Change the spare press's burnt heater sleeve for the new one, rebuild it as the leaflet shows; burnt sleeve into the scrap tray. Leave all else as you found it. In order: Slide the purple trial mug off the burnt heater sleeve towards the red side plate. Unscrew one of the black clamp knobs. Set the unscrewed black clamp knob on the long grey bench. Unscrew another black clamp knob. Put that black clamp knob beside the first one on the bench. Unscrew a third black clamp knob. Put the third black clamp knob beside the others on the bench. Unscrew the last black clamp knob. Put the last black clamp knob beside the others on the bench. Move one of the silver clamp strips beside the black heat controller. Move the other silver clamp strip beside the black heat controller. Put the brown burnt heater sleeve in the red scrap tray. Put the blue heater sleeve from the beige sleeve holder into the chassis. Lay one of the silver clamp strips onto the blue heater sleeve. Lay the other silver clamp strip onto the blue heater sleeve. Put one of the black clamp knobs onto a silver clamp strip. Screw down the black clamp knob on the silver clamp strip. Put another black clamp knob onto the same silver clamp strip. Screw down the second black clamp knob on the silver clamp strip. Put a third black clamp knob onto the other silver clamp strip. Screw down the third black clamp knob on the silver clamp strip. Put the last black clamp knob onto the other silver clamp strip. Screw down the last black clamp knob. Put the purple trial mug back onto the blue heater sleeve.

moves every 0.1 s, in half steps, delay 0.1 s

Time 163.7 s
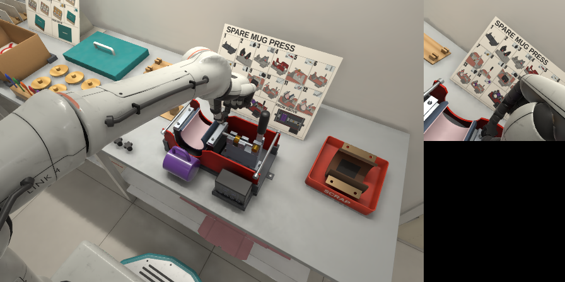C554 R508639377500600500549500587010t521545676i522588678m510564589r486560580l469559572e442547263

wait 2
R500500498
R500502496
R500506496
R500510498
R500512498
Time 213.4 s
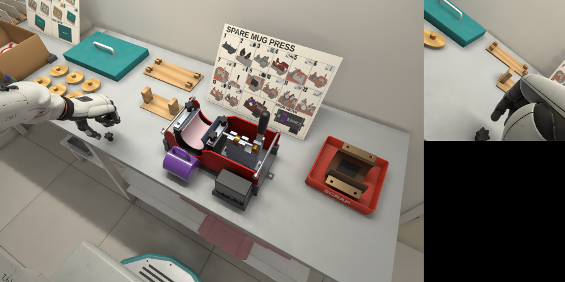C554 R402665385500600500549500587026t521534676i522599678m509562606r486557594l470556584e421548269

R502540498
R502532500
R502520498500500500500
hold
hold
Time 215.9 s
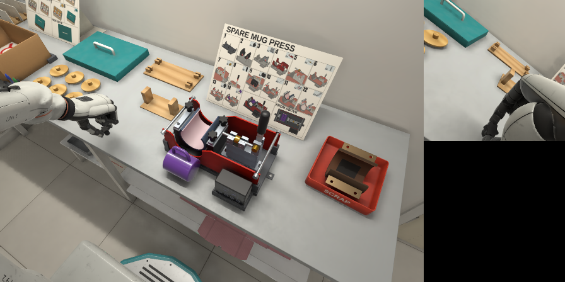C554 R402664385500600500547500588009t521545676i522589677m510562590r486559580l469559573e421548269

R524424494500502500500
R530408494
R538404492500502500500
R550410492
R572432492498502500500
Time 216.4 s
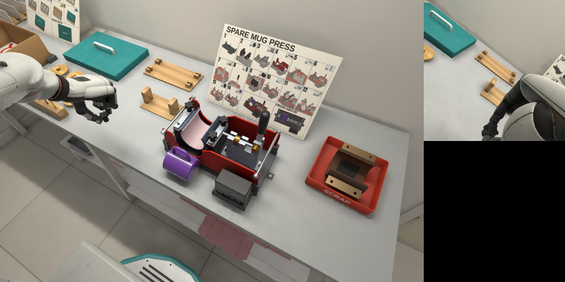C554 R410642383500600501548499587010t521545676i522589677m509564588r486560580l469559572e426545258

R590454492
R598478490
R604492490
R606498490
R608498490
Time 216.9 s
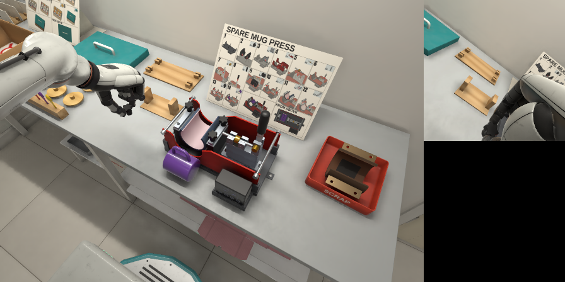C554 R435634381499600499549501587010t521545676i522589677m509564588r486560580l469559572e430544250

R604498490
R604500490
R602500490
R598504492
R566518494
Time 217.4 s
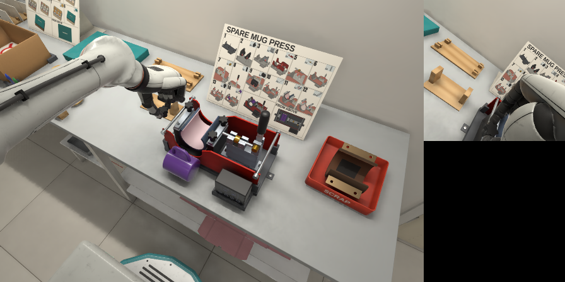C554 R464634379499600499549501587010t521545676i522589677m509564588r486560580l469559572e431544249

R532532496
R510524496
hold
hold
hold
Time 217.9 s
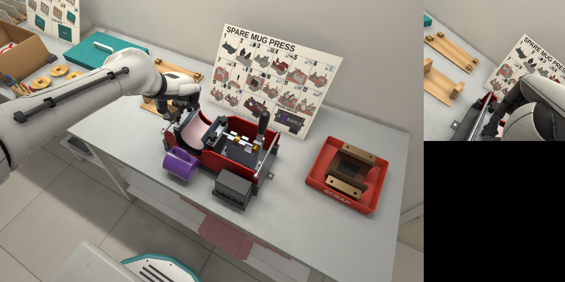C554 R471639378500600500549500587010t521545676i522589677m509564588r486560580l469559572e432544252

hold
hold
R498498500
hold
hold
hold
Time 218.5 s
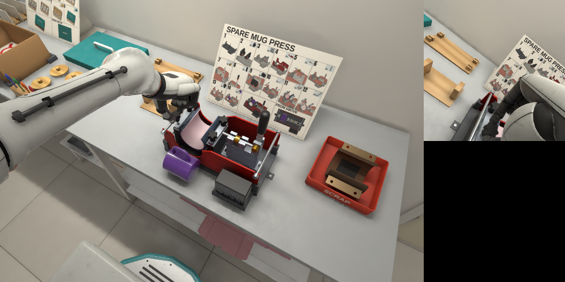C554 R470639379500600500549500587010t521545676i522589677m509564588r486560580l469559572e432544252

R500502498
R502504496
R502508496
R500508498
R500510500
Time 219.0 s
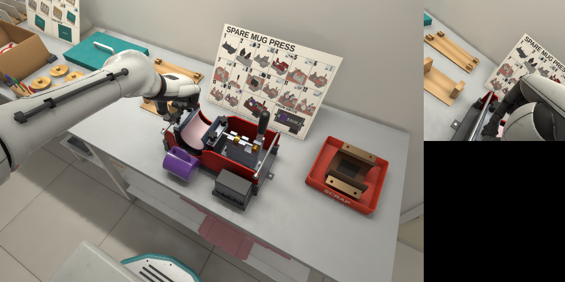C554 R470641378500600500549500587010t521545676i522589677m509564588r486560580l469559572e432544252

R500512498
R500510498
R500506498
R500504498
hold
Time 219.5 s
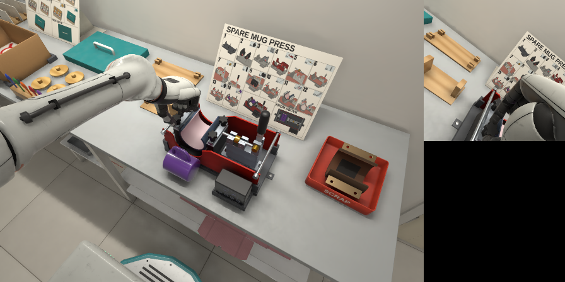C554 R470643378500600499549500587010t521545676i522589678m509564588r486560580l469559572e432544253

hold
Rt501508498i501491498
Rt500499500i500499500
Ri500501500
Rt500498500i500501500
Rt500498500i500502500
Rt500497500i500502500
R502498498t500493500i500507500m500498506r500499502l501498503
Rm500499506r500497509l501497505
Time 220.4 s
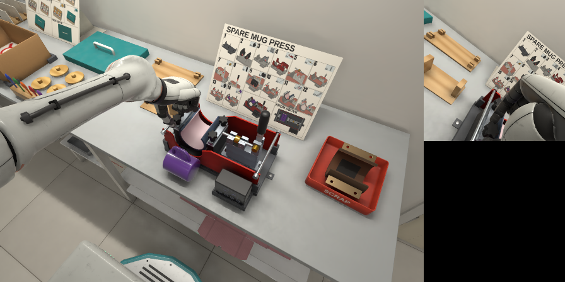C554 R470644378500600500549500587015t521542676i522592678m509564588r486560580l469559572e432545253

Rt501495500i500504500m500498511l501497508
Rm500500507r500499505
R496498492t501495500i500504500r500500503l500500504
R492496482t500491500i500508500m500500503r500500503l500500502
R488496476t500494500i500504500m500500503r500499504l500500503
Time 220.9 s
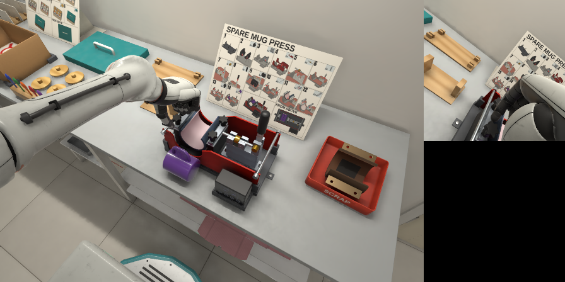C554 R470644378500600499549500587024t522535676i522599678m509562600r486558588l469556581e432544253

R488498474t500492500i500507500m500500503r500500503
R496500468t500492500i500507500m500500503r500500503l501500502
R508500452i500505499m500500503
R510500444
R496500450
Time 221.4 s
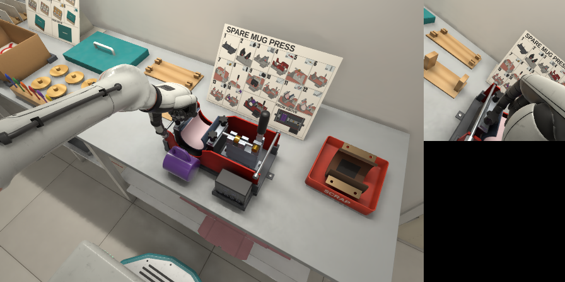C554 R469643370501600500549499587046t522522676i521618678m509562604r486557594l470556584e430544245

R478500470i501492500
R462500494i501492500
R458500516i502493500
R460500538i503497501
R476502548i502505502
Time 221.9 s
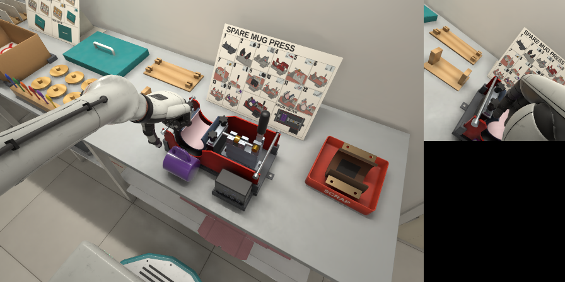C554 R463643364500600500550499586041t521521676i520605677m509562605r486557594l470556584e429544238

R500504544i501510502
R524504526i500512501
R540500504502500502500i499511500
R544500480i498510500
R542500460i497505500
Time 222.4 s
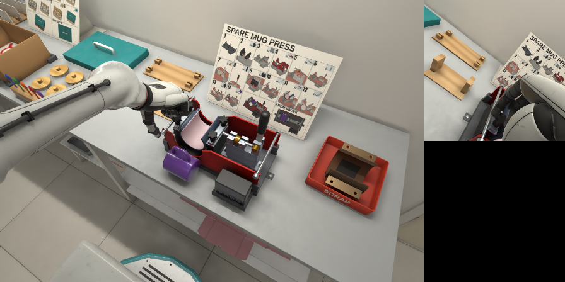C554 R463643373500600500548500588045t521521676i525613679m509562605r486557594l470556584e430544246

R524500452i497496500
R500500454i498491500
R480500470i499489500
R464500492i500489500
R458500516i501490500
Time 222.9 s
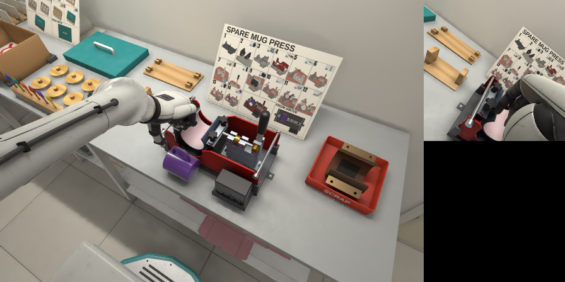C554 R467644364500600501549499587048t521521676i519618678m509562605r486557594l470556584e428544238

R458500538i503495500
R474502550
R500504546i501509501
R524502528i500511501
R540500504i499512500
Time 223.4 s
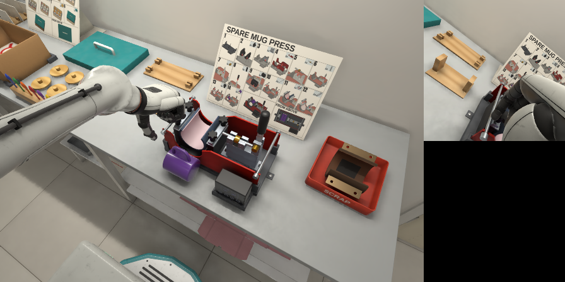C554 R460643372500600500549499587040t522521676i523602677m509562605r486557594l470556584e430544244

R546500480i498512500
R546500458i497510500
R528500450i497499500
R500500454i498493500
R478500472i498490500
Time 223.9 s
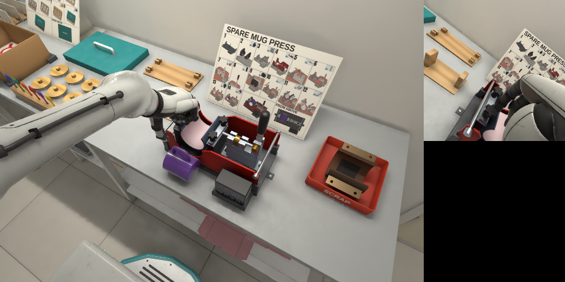C554 R469644367500600501549500587050t521521676i522623678m509562605r486557594l470556584e429544242

R464500494i500489500
R460500516i502490500
R458500538i503494500
R472502550i502502501
R498504546i501510502
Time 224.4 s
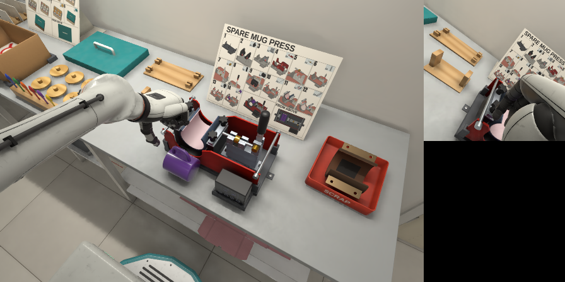C554 R461643366500600501551499586039t521521676i521601677m509561605r486557594l470556584e429544239

R524502528i500512501
R540500504i499512501
R546500480i498510500
R544500458i497505500
R524500450i497497499
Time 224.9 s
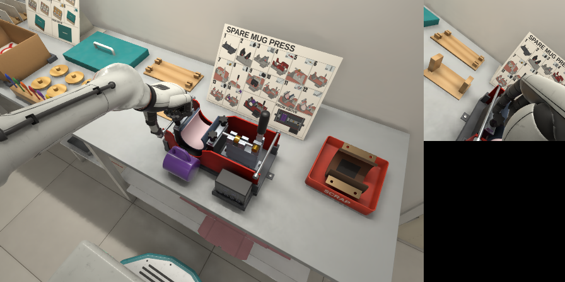C554 R466644372500600500548500588048t522521676i524619679m509562605r486557594l470556584e430544246

R500500456i498492500
R480500472i499490500
R464500494i500490500
R458500516i502491500
R460500538
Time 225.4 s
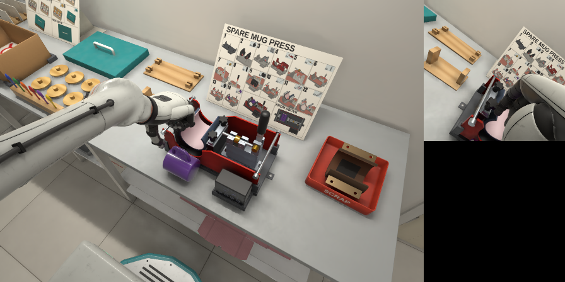C554 R466644363500600501550499587045t521521676i519612678m509562605r486557594l470556584e428544238

R474500548i502503501
R500504546i501510501
R524502530i500512501
R542500508i499513501
R548500482i498512500
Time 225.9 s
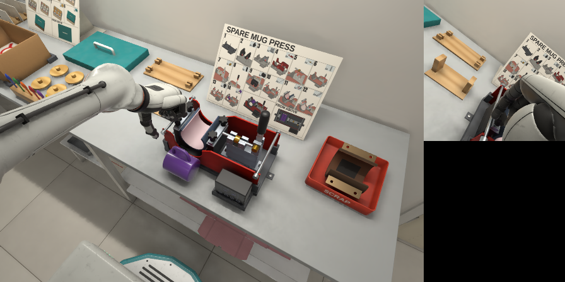C554 R461644373500600500549500587041t522521676i523605678m509562605r486557594l470556584e430544246

R546502456i497506500
R526500446i498499500
R498498452i499494500
R476498468i500493500
R460498494i500494500
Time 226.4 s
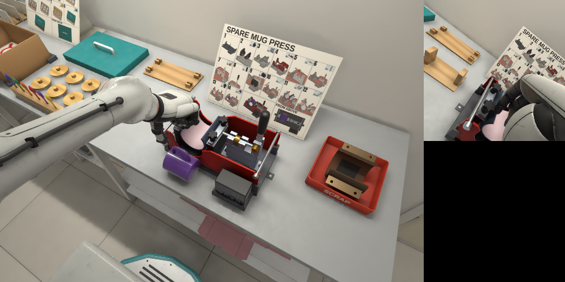C554 R469644364500600501549499587048t521521676i521618678m509562605r486557594l470556584e429544239

R454500518i501494500
R458500542i503496500
R472502556
R500506552i501509501
R526502532i500512501
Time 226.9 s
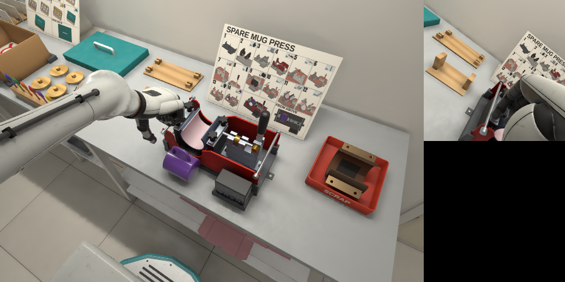C554 R459644369500600501550499587040t522521676i522602677m509562605r486557594l470556584e430544242

R544500506i500507500
R548498480i499506500
R548498456i498508500
R538500442i495505500
R514502444i495493500
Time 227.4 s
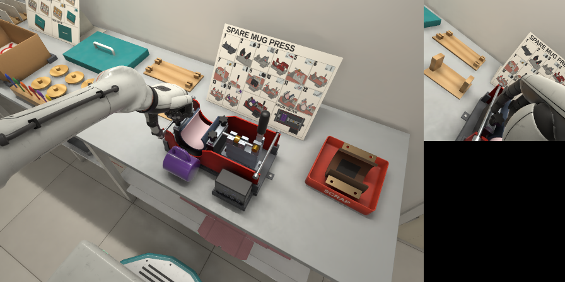C554 R466644371500600501547499588050t522521676i527623678m509562605r486557594l470556584e430544245

R490500458i496488500
R486498476i497490500
R494498490i499494500
Ri501498500
hold
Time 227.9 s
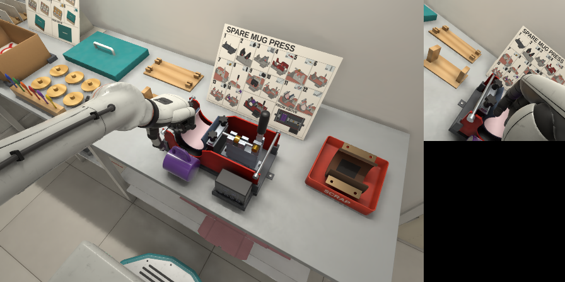C554 R467644361500600501549499587045t521521676i520612678m509562605r486557594l470556584e428545236

hold
R500484498
R504468494
R516458480500504500500
R528460466500508500500
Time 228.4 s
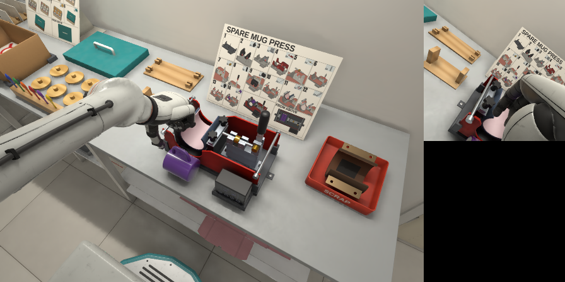C554 R468641361500600501549500587045t522521676i521612678m509562605r486557594l470556584e427545235

R530472464500510500500
R524488470498508500500
R514498484
R506500494
hold
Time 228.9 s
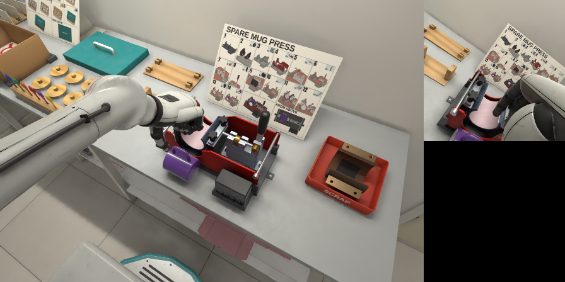C554 R474635354500600501555500584045t522521676i521612678m509562605r486557594l470556584e424546229

hold
Ri500501500
Rt500496501i501506501m500500506
Rt500485502i505518502m499503529
Rt500473501i508527501m498532559
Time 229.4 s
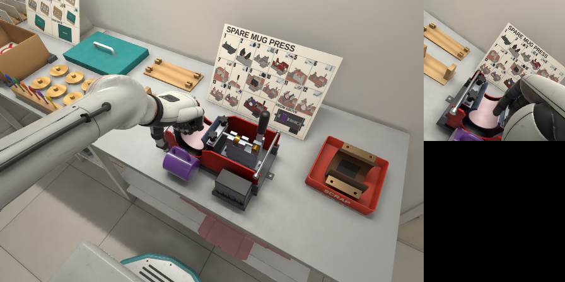C554 R474635354500600500555500584048t521519677i521615679m509561609r486557594l470556584e424546229

Rt500471499i509525499m499576564
Rt500478497i508516498m501574541
Ri505510498m502551514
Rm502524500
hold
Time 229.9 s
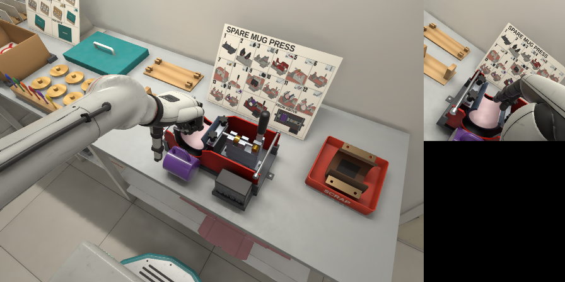C554 R474635354500600500555500584136t521485675i533647678m508640679r486557594l470556584e424546230

R500502498t500502501i500497501m500498499
R500510500t500508501i500491500m500489499
R500518500t500511501i500488500m500488500
R502520500t500513501i500491499m500489500
R502516498i500491499m500487500
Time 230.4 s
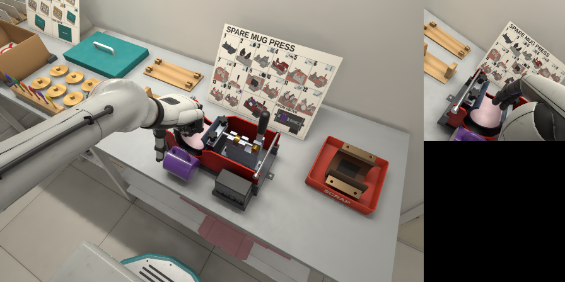C554 R474638354500600500555500584123t521492676i533636678m509637678r486557594l470556584e425545230

R500514498i500488500m500488500
R500516498t500503498i501487500m500488500
R500516498t500508499i501486500m500488500
R502516500t500510500i500487500m500488500
R500512500t500511500i500487500m500488500
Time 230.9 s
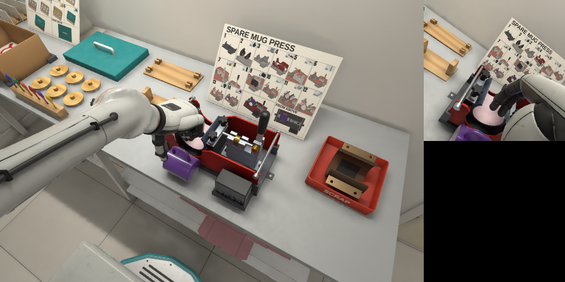C554 R474642354500600500555500584091t522505677i534618678m509617678r486557594l470556584e425545231

R500510498t500512500i500488500m500488500
Rt500511500i500488500m500488500
Rt500511500i500489500m500488500
Rt500511500i500496500m500495500
Rt500511500i500496500m500495500
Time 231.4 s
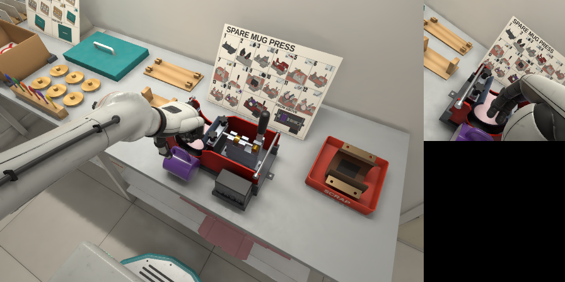C554 R474644354500600500555500584055t522522677i534599678m509598678r486557594l470556584e425545232

Rt500511500i500497500
Rt500501500i499500500m500499500
Rt500504499i500497500m500496499r500500499l500500499
Rt500503500i500499500m500499500r499500500l500500501
Rt500505500
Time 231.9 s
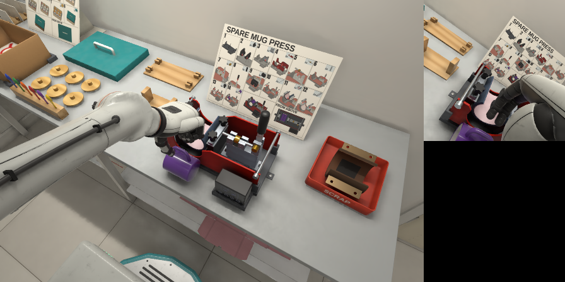C554 R474644354500600500555500584042t522532676i533596678m509594677r486557593l470556584e425545232

Rt500504500r500500501
R500500500t500504500i500498500m500499500r500500499l500500499
R502512500t500501500i500500501m500501500r501500500l501500500
R502526502t500503500i500499500m500499500r500500499l501500499
R502538502500502500500t499500500i500501500m500501500r500500501l501500500
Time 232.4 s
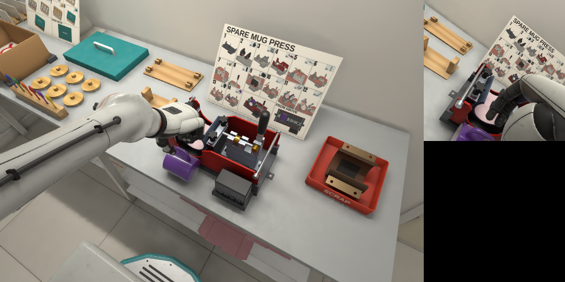C554 R474646354500600500555500584036t522538677i534595678m509594678r486557594l470556584e426545233

R502542502
R502540502
R502530500
R500518498
hold
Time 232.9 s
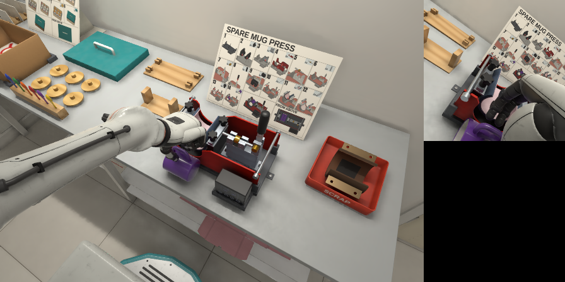C554 R474656355500600500555500583036t521538677i534595678m509595678r486557594l470556584e428544238

hold
Rt500502500i500498500m500499500
Rt500505500i500495500m500495500
Ri500495500
Rt500504500i500495500m500495500
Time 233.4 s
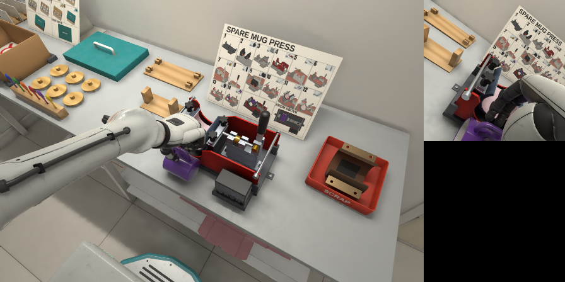C554 R474656355500600500555500583030t521541677i534592678m509592678r486557594l470556584e428544238

Rt500504500i500495500m500495500
Rt500504500i500495500m500495500
Rt500504500i500495500m500495500
Rt500504500i500495500m500495500
Rt500504500i500495500m500495500
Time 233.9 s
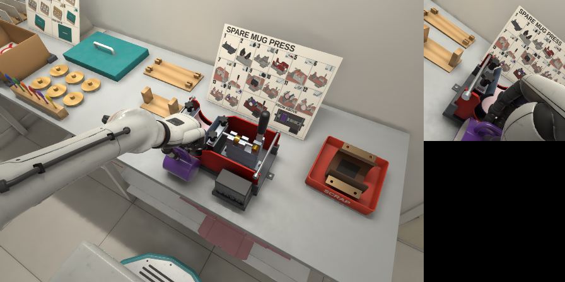C554 R474656355500600500555500583017t521547677i534585678m509585678r486557594l470556584e428544238

Rt500504500i500494500m500495500
Rt500504500i500494500m500495500
Rt500504500i500494500m500495500
Rt500504500i500494500m500495500
Rt500504500m500496500
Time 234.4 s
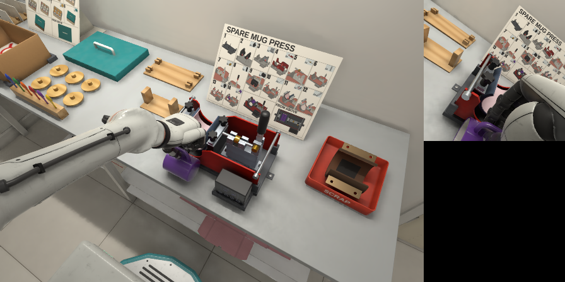C554 R474656355500600500555500583003t522553677i534576678m509577678r486557594l470556584e428544238

Rt500505500
R498494494t500505500
R496488488t500504499i499496499m500498499r500500499
R494482486t501510496i498492497m500495497r500500496l500500497
R494480486t502517493i497489495m499492495l500500496
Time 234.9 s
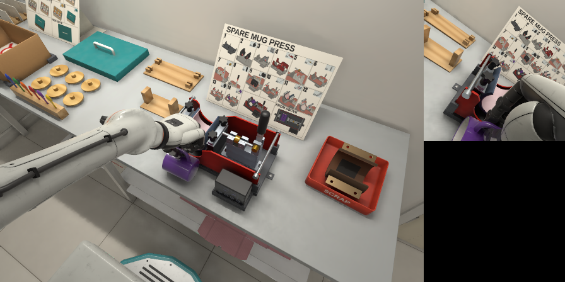C554 R473655353500600500555500583000t521556677i534573679m509574678r486557594l470556584e427545236

R496484490t502518493i497491496m499492496r500500496l501500496
R498492496i498491497m499492497r500500496l501501496
Rr500500496
Rr500501496l500501497
R500496498500498500500i497491496r500501496l500501497
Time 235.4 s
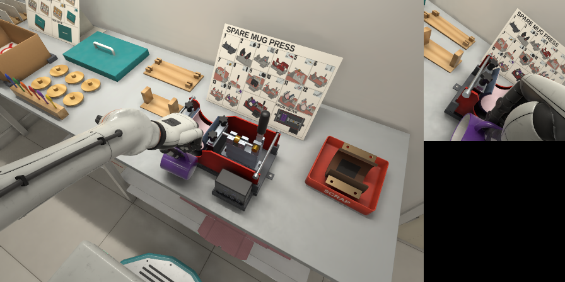C554 R473653352500600500555500583000t521558676i534571678m509571677r486557587l470557578e426545233

R494490488500488498500t503517494r500501496l500501497
R488482476502474494500r500501496l500501497
R486480474502466494500r499501497l500501497
R488482478502466494500
R490486480502466496500r499502498l500501498
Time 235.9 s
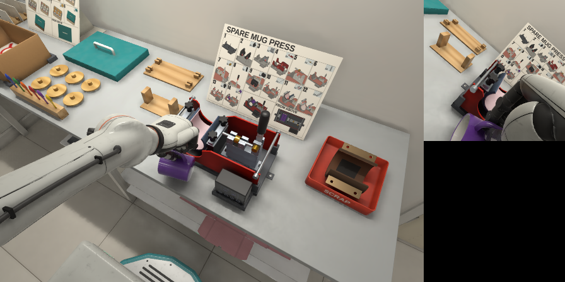C554 R470650348504600501538497592000t521558676i534570678m509571677r486558581l469559573e423546227

R494488486502466498500
R498488492500468500500
R498488494500466500500r500502499
R498490494500464500500
R500490496500460502500
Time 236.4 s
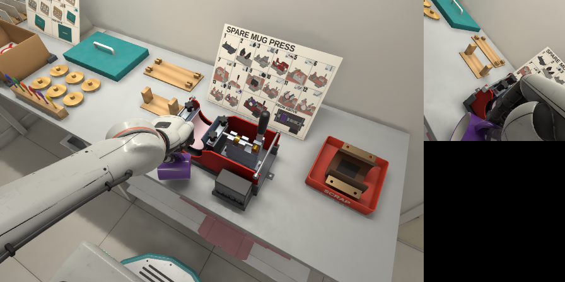C554 R469647345506600504507496600000t521558676i534570678m509571677r486561580l469560572e419547225

R502490496500456502500
R502490498502454502500
R502490498500454502500
R502490500500454502500t504516494i497490496
R502490502500454502500
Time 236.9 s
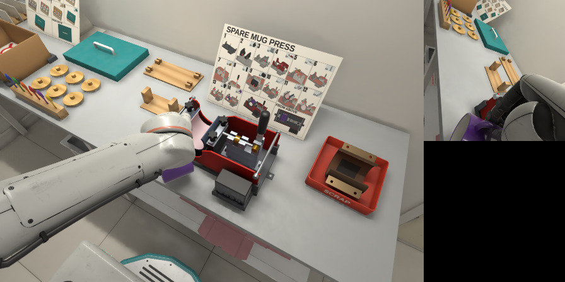C554 R469645344505600507466495594000t521558676i534570677m509571677r486561579l469560572e422545234

R504490502500454502500
R508492508500454500500
R512492516500456500500
R518492526500458500500t504516495i497492497
R520494530500466500500
